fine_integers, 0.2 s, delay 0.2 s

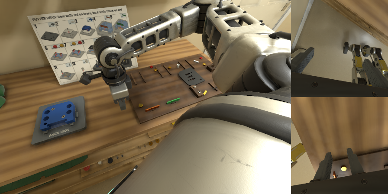R 353 -172 68, 0 0 -100, 93 -37 0, 34. L 310 341 224, 0 0 -100, -7 -100 0, 110. Base. Head -44 51. Camera 95 -53 435, 46 -43 -78, -69 -72 0
35293,-17171,6830,-26014,-17580,-51,3378,31046,34149,22377,-31395,1082,29,11000,0,0,0,-7622,8899

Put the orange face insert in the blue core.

29461,-24367,6728,-25945,-17715,9,1578,31044,34149,22385,-31382,1082,23,11000,-1,0,-3,-7592,8887
